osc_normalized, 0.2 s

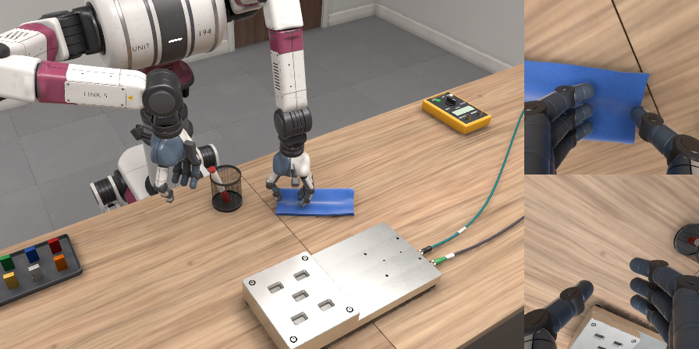R 510 -149 207, 0 1 -100, -57 82 0, 39, tips 0 -29 145, 23 28 147, 0 28 147, -23 27 147. L 496 157 36, 0 0 -100, -51 -86 0, 39, tips 0 29 145, 23 -27 146, 0 -27 146, -23 -27 146. Camera 1339 -414 920, -68 39 -62, 51 86 -1

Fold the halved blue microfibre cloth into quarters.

[0.000, 0.001, 0.000, 0.000, 0.000, 0.000, 0.39, 0.000, 0.000, 0.000, 0.000, 0.000, 0.000, 0.000, 0.000, 0.000, 0.000, 0.000, 0.000, -0.001, 0.001, -0.002, 0.000, 0.000, 0.000, 0.39, 0.000, 0.000, 0.000, 0.000, 0.000, 0.000, 0.000, 0.000, 0.000, 0.000, 0.000, 0.000]
